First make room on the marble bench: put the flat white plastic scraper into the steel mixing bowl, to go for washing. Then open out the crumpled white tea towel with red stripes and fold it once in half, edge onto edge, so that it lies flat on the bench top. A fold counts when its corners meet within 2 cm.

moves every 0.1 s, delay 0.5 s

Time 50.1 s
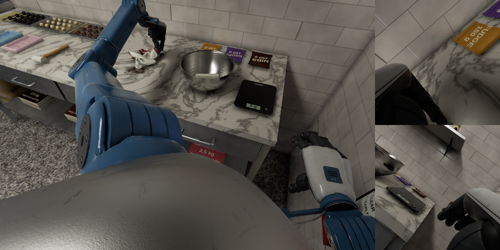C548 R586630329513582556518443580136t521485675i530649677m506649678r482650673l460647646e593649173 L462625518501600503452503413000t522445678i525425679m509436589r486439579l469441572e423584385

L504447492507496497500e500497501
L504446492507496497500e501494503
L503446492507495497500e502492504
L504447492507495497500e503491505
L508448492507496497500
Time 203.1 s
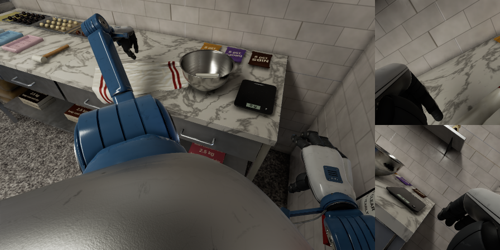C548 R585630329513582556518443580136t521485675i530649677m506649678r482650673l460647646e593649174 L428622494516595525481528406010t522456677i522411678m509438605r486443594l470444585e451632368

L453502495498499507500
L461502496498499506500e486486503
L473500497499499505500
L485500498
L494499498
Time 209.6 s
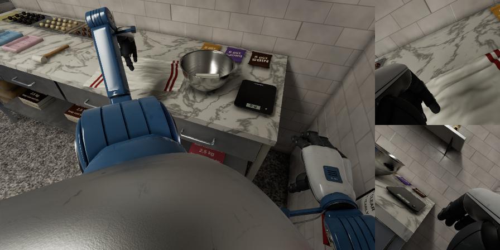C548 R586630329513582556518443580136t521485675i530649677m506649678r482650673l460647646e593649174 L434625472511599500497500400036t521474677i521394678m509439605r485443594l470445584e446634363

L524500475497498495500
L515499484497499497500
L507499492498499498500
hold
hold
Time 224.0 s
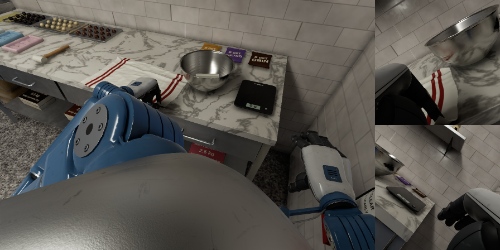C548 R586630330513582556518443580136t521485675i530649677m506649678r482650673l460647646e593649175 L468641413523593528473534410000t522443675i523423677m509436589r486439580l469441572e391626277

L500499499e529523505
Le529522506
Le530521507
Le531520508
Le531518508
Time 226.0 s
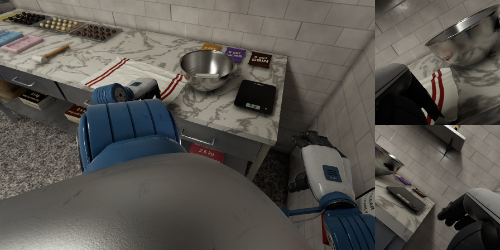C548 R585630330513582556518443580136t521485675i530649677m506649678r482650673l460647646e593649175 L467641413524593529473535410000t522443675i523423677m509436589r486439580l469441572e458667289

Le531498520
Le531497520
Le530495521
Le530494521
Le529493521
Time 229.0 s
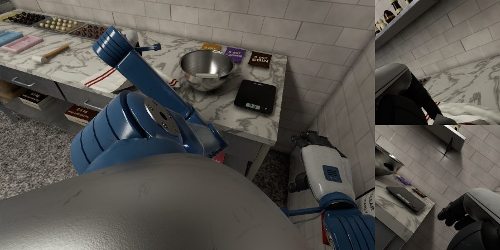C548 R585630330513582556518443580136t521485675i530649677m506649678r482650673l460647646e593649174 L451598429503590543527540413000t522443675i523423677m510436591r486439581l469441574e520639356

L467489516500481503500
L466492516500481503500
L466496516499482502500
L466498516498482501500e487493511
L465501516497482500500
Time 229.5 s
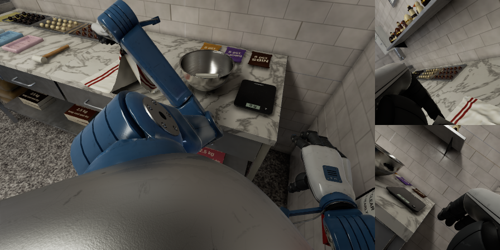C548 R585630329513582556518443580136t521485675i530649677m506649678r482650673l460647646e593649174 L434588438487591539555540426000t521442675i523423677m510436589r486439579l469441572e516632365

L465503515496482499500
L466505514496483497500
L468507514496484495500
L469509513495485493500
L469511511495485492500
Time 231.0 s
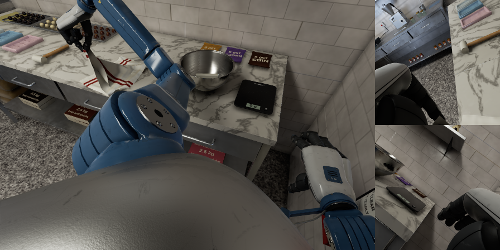C548 R585630329513582556518443580136t521485675i530649677m506649678r482650673l460647646e593649173 L384599458495600502600505497000t521443676i523423677m510436589r486439579l469441572e490601394

L489513500502492495500
L494507499501496498500
L498502499500498499500
L499499499
hold
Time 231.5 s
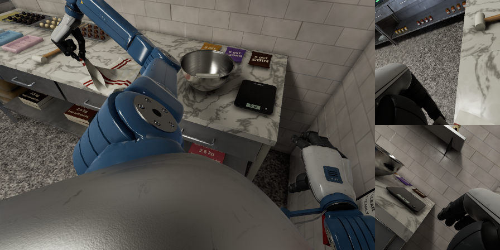C548 R586630329513582556518443580136t521485675i530649677m506649678r482650673l460647646e593649173 L373612461513599504596486525000t521443676i523423677m510436589r486439579l469441572e477589399

hold
hold
L491516500503500494500
L483534501505499489500
L480539501505498488500
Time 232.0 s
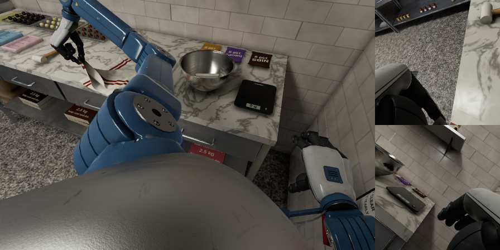C548 R586630329513582556518443580136t521485675i530649677m506649678r482650673l460647646e593649173 L371615462517598505594482531000t521443676i523423677m510436589r486439579l469441572e473585400

L484534501504499490500
L489527500503499494500
L494522499502499497500
L497516498
L497509498
L498504499
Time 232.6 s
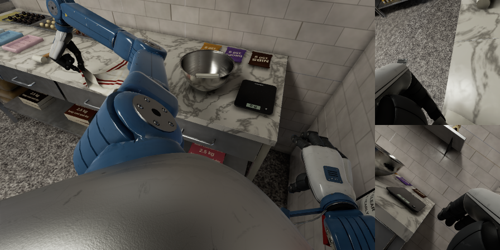C548 R586630329513582556518443580136t521485675i530649677m506649678r482650673l460647646e593649173 L366629463531594511589467531000t521443676i523423677m510436589r486439579l469441572e466581400

L499500499500500500500
hold
hold
L501498499t502489496
L503498499500501500500t501503500i500497500m500500503r499501502l501501502
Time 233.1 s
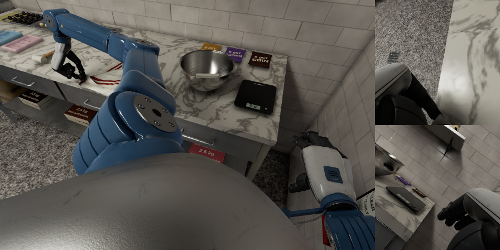C548 R586630329513582556518443580136t521485675i530649677m506649678r482650673l460647646e593649173 L363638463536592513587462530000t521443676i523423677m510436589r486439579l469441572e461579400

L504498499500507500500t500532503i498469503m499501506r500502505l501502505
L503498499500513500500t501547502i498456502m499504511r500505510l502504508
L503498499500515500500t500544500m499501511r500503511l501502509
L504501499500516500500i499461497m500500508r500501507
L504504500500516499500i500465496m500499505r500500503l500500503
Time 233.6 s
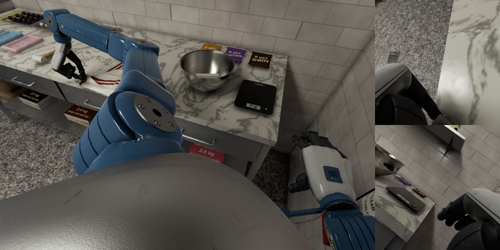C548 R586630329513582556518443580136t521485675i530649677m506649678r482650673l460647646e593649173 L364638463536592513587462530000t521443676i523423677m510436589r486439579l469441572e461579400

L504505500500516498500i500466496r500500502l500500502
L505506499500516498500i500471496
L506507499501516498500i500475497
L505507499500516497500i501479497
L505508498500516496500i502484498
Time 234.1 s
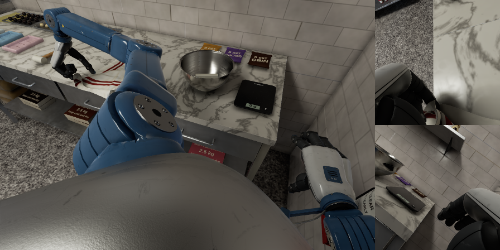C548 R585630329513582556518443580136t521485675i530649677m506649678r482650673l460647646e593649174 L365636463537593503593463508062t521495677i522385678m509438604r486443592l470444583e462581401

L505508497500516497500i503490498
L507508497500516498500i503494499
L507507497500516498500i504499500
L506506497500515498500i504504502
L506505496501510498500i504508503
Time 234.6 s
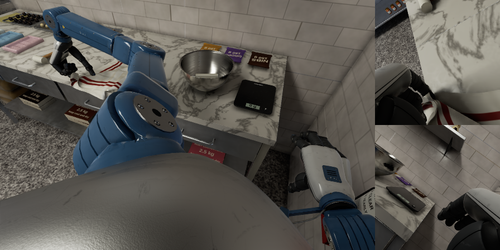C548 R585630330513582556518443580136t521485675i530649677m506649678r482650673l460647646e592650175 L366635462534594492592465481075t521496677i520361676m509438606r486443594l469444585e465582401

L506504496501504498500i503511503
L506504497500501498500i502512503
R499499499 L506503497500501499500i501512502
L506503496500501499500i501510501
L505502496500500500500i500508500
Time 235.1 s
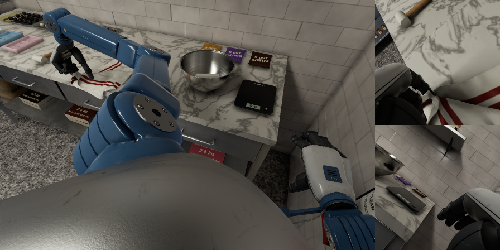C548 R586630329513582556518443580136t521485675i530649677m506649678r482650673l460647646e593649174 L368635460526595485585470456078t521496677i521356675m509438606r486443594l469444585e469585400

L504502496501500501500
L504501497501500501500i499502500
R500499498 L503500497501500501500i499500500
L503500497501500501500
L503499496501500502500i499499500
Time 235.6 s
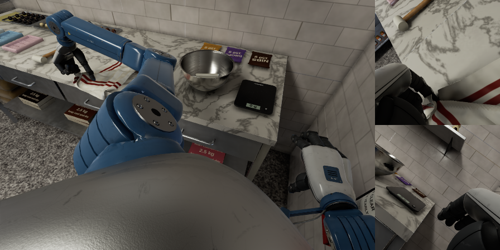C548 R586630329513582556518443580136t521485675i530649677m506649678r482650673l460647646e593649174 L371636459524596487584473453070t521496677i523372678m509438606r486443594l469444585e474588399

L504499496i500498500
L503499497501500502500i500498500
L503500497i500498500
L503500497501500502500
L502499496
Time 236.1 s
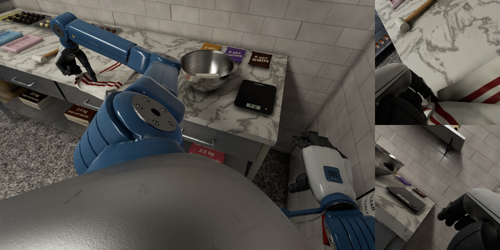C548 R586630329513582556518443580136t521485675i530649677m506649678r482650673l460647646e593649173 L372637458520597489585477453069t521496677i522374678m509438606r486443594l469444585e479591398

L503499497501500502500
L503499497501500502500
L504499497501500502500
L503499497501500502500
L503500497501500502500
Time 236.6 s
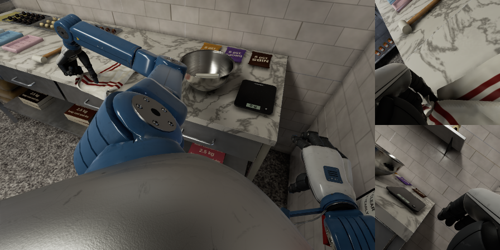C548 R586630329513582556518443580136t521485675i530649677m506649678r482650673l460647646e593649173 L374637457516598491586481452070t521496677i522371678m509438606r486443594l469444585e483594397

L502500497501500501500
hold
hold
L499499498500500500500
hold
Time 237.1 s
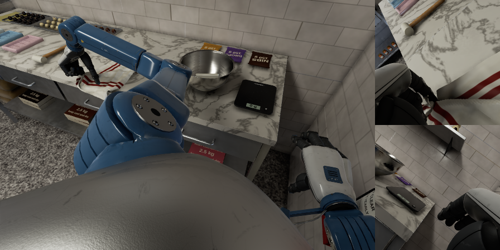C548 R586630329513582556518443580136t521485675i530649677m506649678r482650673l460647646e593649173 L376637456513599493587486452070t521496677i522371678m509438606r486443594l469444585e488597396

L500497499i500501500
L500488499t500496500i500505500
L500479499t500493500i500508500e496498501
L500475499t500490500i500510500
L502476502t500490500i500510500
L507480507t500490500i500510500
L513485513t500491500i500510500
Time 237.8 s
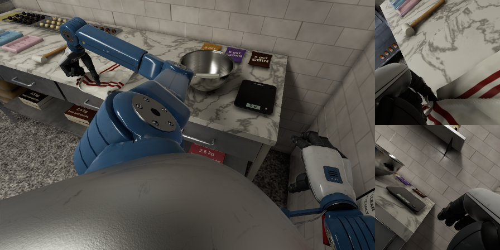C548 R586630329513582556518443580136t521485675i530649677m506649678r482650673l460647646e593649173 L376637456512599494587487452070t521496677i522371678m509438606r486443594l469444585e489598395

L518489519t500491500i500511500
L521491523t500491500i500511500
L524493526t500490500i500506500
L524493526t500490500i500505500
L524494526t500496500i500505500
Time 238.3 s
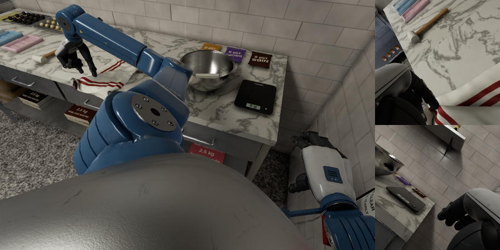C548 R586630329513582556518443580136t521485675i530649677m506649678r482650673l460647646e593649173 L378626457511599494587487452049t522482677i522386678m509438606r486443594l469444585e488595396

L524495525501501500500i500501500
L525498524501502500500t500495499i500506499m500500499r500500499l501500499
L526501523502503500500t500498500i499502500m500499500r500500499l501500500
L527506523502504501500t500497499i500504499m500500499l500500499
L527509522502506501500t499501500i499499500m500500501r500500501l500500501
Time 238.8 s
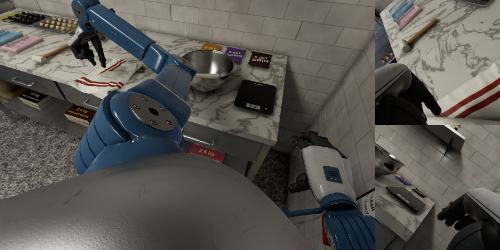C548 R585630329513582556518443580136t521485675i530649677m506649678r482650673l460647646e593649173 L390622470511599493587487452027t522467677i522399678m509438605r486443594l469444585e491593397

L526510521502506501500t500501500l500500501
L526510521502506501500
L524509519502505501500
L521508516502505501500l500500499
L515505511
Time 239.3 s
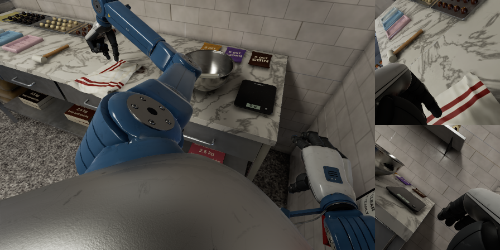C548 R585630329513582556518443580136t521485675i530649677m506649678r482650673l460647646e593649173 L404623484510599494585488448021t522463677i522404678m509438605r486443593l470444584e496593396

L510503507501502500500
hold
L501499500501501500500l501500500
L499498499
hold
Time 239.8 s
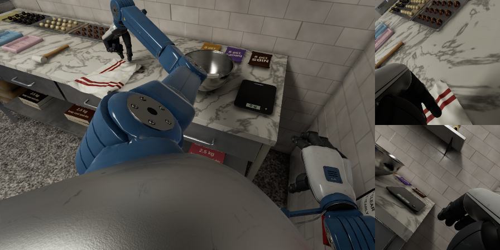C548 R585630329513582556518443580136t521485675i530649677m506649678r482650673l460647646e593649173 L417628496507600494579491439022t522464676i521403678m509438606r486443594l470444585e500595395

L499498498
hold
L500505499500499499500
L499516499499499498500
L499522499498499498500
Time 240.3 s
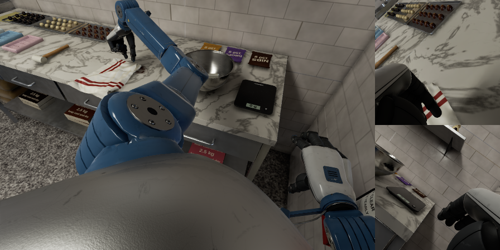C548 R585630329513582556518443580136t521485675i530649677m506649678r482650673l460647646e593649173 L420630498506600495578492437022t522464676i521403678m509438606r486443594l470444585e501595394

L499520499498499498500
L499512499
L500506498
L501503498
hold
R499499500
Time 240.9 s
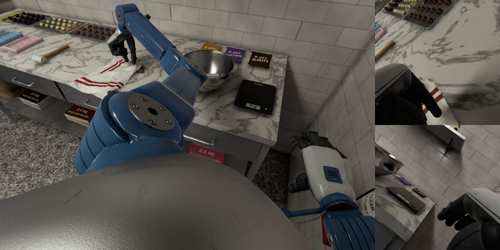C548 R585630329513582556518443580136t521485675i530649677m506649678r482650673l460647646e593649173 L420636498509599493578489439022t522464676i521403678m509438606r486443594l470444585e500596394

hold
hold
L502501497498500497500t500504500i500494501
L502501497496500495500t500508500i500489501
L503501497t500510500i500485500
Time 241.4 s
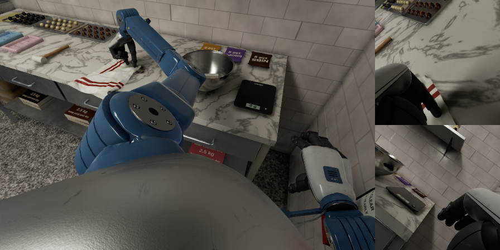C548 R585630329513582556518443580136t521485675i530649677m506649678r482650673l460647646e593649174 L420639499509599493579489439022t522464676i521404678m509438606r486443594l470444585e499598394

L504502496499500499500t500511500i499480500
L504503496501500501500t500511500i499476500
L503503497t500511500i499474499
L503503497500500500500t500510500i500474499
L502504497500500500500t500510500i500476498
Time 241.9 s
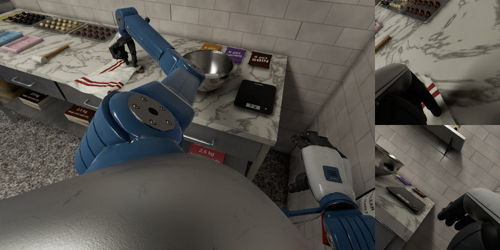C548 R585630329513582556518443580136t521485675i530649677m506649678r482650673l460647646e593649174 L420639498512599492578486440027t521468677i522401678m509438606r486443594l470444585e498596395

L503504497500500500500t500511500i501479498
L503503497500500500500t500511500i501482497
L504503496500500501500t500510500i501486498
L503502496i501494499
L503500496500500501500i500502501
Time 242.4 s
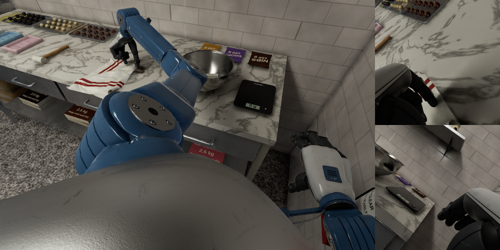C548 R585630329513582556518443580136t521485675i530649677m506649678r482650673l460647646e592649174 L421639497510599493579488439058t521485677i521375677m509438606r486443594l470444585e501598394

L503500496i500507503
L503500496501500501500i500510503
L503500496i500512503
L503501496500500501500i500511502
L503501496500500501500i500510502
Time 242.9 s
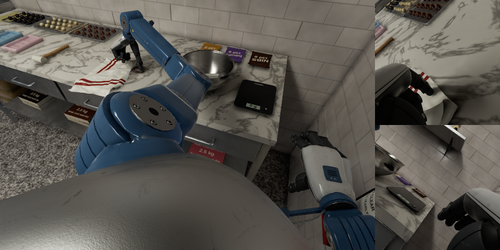C548 R585630329513582556518443580136t521485675i530649677m506649678r482650673l460647646e593649174 L423640496507600495579492439088t521502677i522347674m509438606r486443594l470444585e504601391

L503501496i500509502
L503501496i500508502
L503501496500501499500
L504501496i500506501
L504501497499500499500
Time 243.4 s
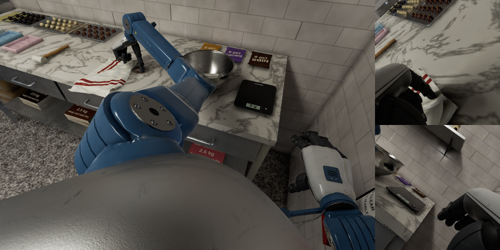C548 R585630329513582556518443580136t521485675i530649677m506649678r482650673l460647646e593649174 L424640495504600497579495439082t521502677i522359677m509438606r486443594l470444585e507604389

L504501497499500500500
L503502496
L503501496
L503501497i501504500
L503501497
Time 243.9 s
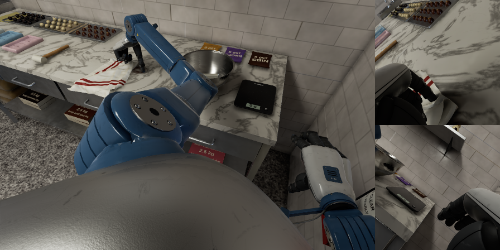C548 R585630329513582556518443580136t521485675i530649677m506649678r482650673l460647646e593649174 L426640494502600499579497439080t521502677i521365678m509438606r486443594l470444585e510605388

hold
hold
Li500503501
hold
L501500498t500498500i500505500
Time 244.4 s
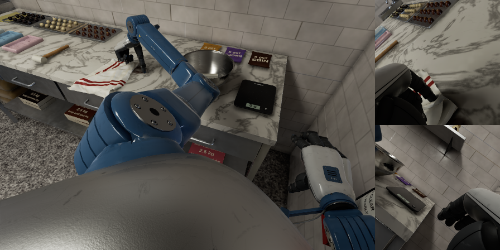C548 R585630329513582556518443580136t521485675i530649677m506649678r482650673l460647646e593649174 L427640493501600499579498439079t521502677i521366678m509438606r486443594l470444585e511607387

L501493498t500495500i500507500
L500486499t500492500i500509500
L499481499t500490500i500509500
L499482498t500490500i500510500
L500488498t500489500i500510500
Lt500489500i500510500
Lt500490500i500510500
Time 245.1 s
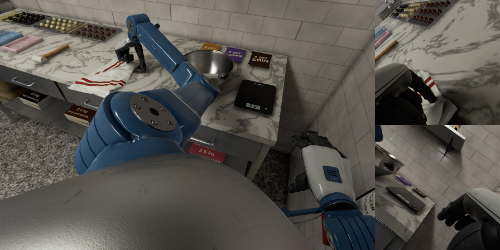C548 R585630329513582556518443580136t521485675i530649677m506649678r482650673l460647646e593649174 L428639492502600499579498439072t521498677i521371678m509438606r486443594l470444585e512606386

L499499499t500490500i500510500
Lt500491500i500510500
Lt500490500i500510500
Lt500490500i500505500
Lt500496500i500504500
